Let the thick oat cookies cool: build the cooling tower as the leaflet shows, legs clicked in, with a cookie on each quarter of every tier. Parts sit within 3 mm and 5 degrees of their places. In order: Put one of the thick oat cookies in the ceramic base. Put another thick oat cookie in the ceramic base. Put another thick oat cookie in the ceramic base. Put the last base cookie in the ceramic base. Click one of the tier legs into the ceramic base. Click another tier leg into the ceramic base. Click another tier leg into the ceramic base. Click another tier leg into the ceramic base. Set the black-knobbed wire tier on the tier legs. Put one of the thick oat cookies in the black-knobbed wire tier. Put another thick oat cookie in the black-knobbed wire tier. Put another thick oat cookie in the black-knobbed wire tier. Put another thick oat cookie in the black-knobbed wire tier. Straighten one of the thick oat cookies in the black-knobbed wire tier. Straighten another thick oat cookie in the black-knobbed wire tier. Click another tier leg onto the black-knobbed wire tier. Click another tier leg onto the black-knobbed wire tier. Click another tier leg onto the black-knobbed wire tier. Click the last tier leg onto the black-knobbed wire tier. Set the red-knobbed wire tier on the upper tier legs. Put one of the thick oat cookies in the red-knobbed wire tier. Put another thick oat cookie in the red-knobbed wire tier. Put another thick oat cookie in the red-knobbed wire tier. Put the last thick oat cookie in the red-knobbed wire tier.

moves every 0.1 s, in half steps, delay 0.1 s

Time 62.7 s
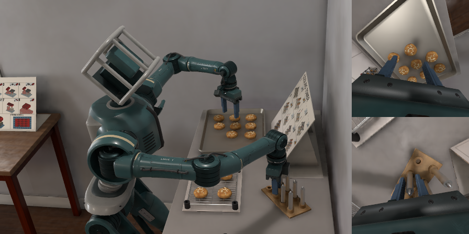C528 R563767583500600500543500590022e501706541 L535748698500600499442500581067e476698744

hold
hold
hold
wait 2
R500492500
R500484500
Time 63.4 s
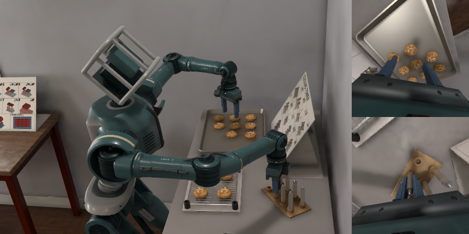C528 R563766583500600500543500590014e501706541 L535748698500600499442500581067e476698744

R500470500
R500458500
R498440501
R491428504
R470436518
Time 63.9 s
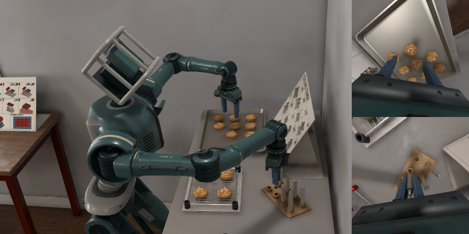C528 R562752584501600500543499590014e501699540 L535748698500600499442500581067e476698744

R448454536
R434478546
R426494550
R422500551
R423500553
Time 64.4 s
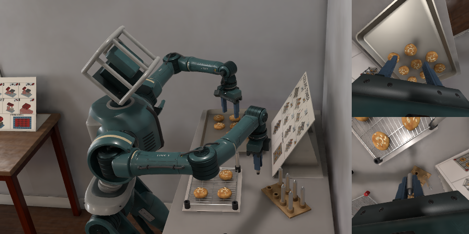C528 R544746596501600500543500590014e499695536 L535748698500600499442500581067e476698744

R423500555
R424500557
R422502556
R419502554
R422500556
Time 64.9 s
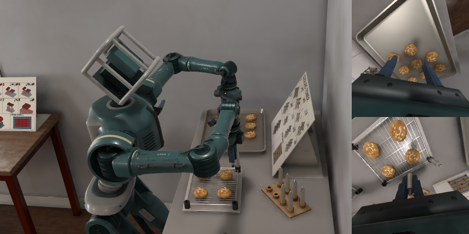C528 R523747611501600500543499590014e501695539 L535748698500600499442500581067e476698744

R422500558e508488537
R424500557
R425500555
R427502554
R431502551
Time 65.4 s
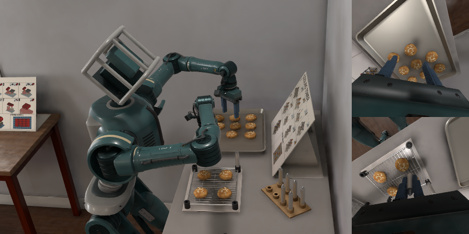C528 R502747627501600500543500590014e503692552 L535748698500600499442500581067e476698744

R439506543
R448512536
R463524526
R479534516
R491534506
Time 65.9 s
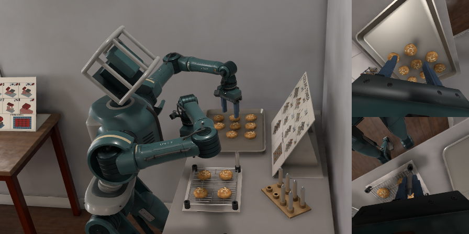C528 R490752636500600500543500590014e503694562 L535748698500600499442500581067e476698744

R498528501
R500520500
R502512499
hold
hold
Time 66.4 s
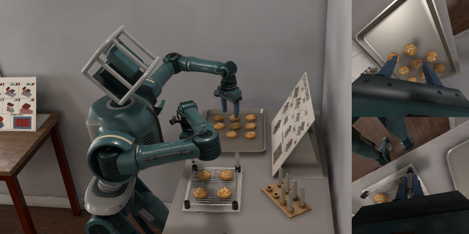C528 R490757636500600500543500590014e504697562 L535748698500600499442500581067e476698744

hold
R502502499
R503506497
R503508497
R502510499
R500510500
R500510500
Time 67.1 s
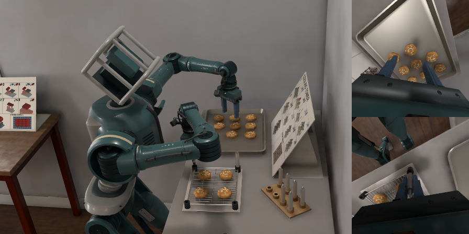C528 R490759635500600500543500590014e504698562 L535748698500600499442500581067e476698744

R500510500
R500512500
R500512500
R500510500
R500508500
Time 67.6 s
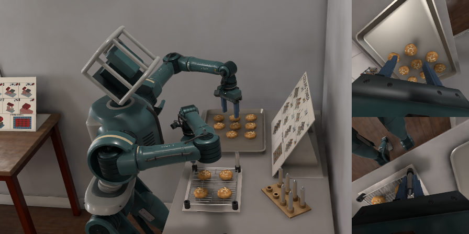C528 R490762635500600500543500590014e504699562 L535748698500600499442500581067e476698744

R500510500
R500510500
R499510498
R499510498
R499514498
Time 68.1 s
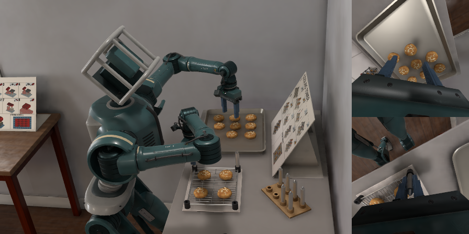C528 R490764635500600500543499590014e504700562 L535747698500600499442500581067e476698744

R499518498
R499522498
R500500500
hold
hold
hold
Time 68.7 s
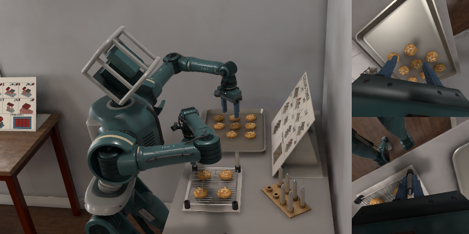C528 R490764635500600500543499590014e504700562 L535748698500600499442500581067e476698744

hold
hold
R499500498500500500514
hold
hold
hold
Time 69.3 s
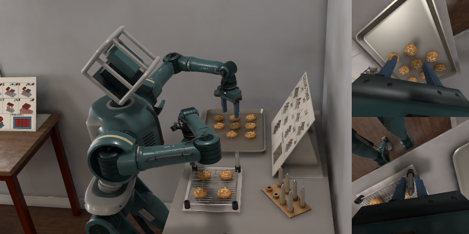C528 R490764635500600500543500590028e504700562 L535748698500600499442500581067e476698744

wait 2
R502494499
R502484499
R500472500
R500460500
R499442498
